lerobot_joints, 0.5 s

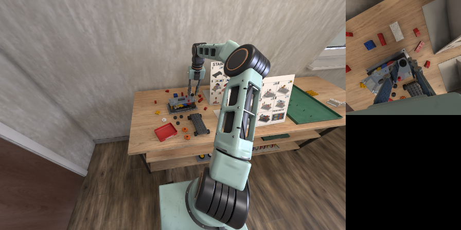R joints 31 52 41 65 -32 74 -166, 643 -110 101, 0 0 -100, -13 -99 0, 33. Torso joints 229. Base. Head -8 48. Camera -2 124 604, 66 -9 -74, -14 -99 0
{"j1.pos": 30.7, "j2.pos": 51.5, "j3.pos": 40.6, "j4.pos": 64.7, "j5.pos": -32.1, "j6.pos": 74.1, "j7.pos": -165.7, "grip.pos": 24, "t1.pos": 229.4, "forward.pos": 0.0, "left.pos": 0.0, "turn_left.pos": 0.0, "pan.pos": -7.9, "tilt.pos": 47.9}

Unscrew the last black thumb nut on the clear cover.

{"j1.pos": 27.8, "j2.pos": 49.9, "j3.pos": 34.4, "j4.pos": 64.6, "j5.pos": -27.1, "j6.pos": 72.9, "j7.pos": -138.2, "grip.pos": 24, "t1.pos": 229.3, "forward.pos": 0.0, "left.pos": 0.0, "turn_left.pos": 0.0, "pan.pos": -7.8, "tilt.pos": 47.8}
